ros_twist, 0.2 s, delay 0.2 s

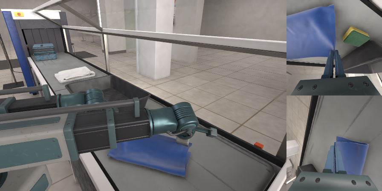R 376 -705 92, 55 -16 -82, -79 23 -57, 3. L 440 -426 93, 55 -17 -82, 28 96 -1, 4. Camera -139 -611 529, 90 13 -42, 13 -99 -1

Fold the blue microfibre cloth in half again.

right_twist: {linear: {x: 0.003, y: -0.003, z: -0.071}, angular: {x: 0.00, y: 0.00, z: 0.00}}
right_gripper: {position: 0.000}
left_twist: {linear: {x: -0.002, y: -0.004, z: -0.071}, angular: {x: 0.00, y: 0.00, z: 0.00}}
left_gripper: {position: 0.000}
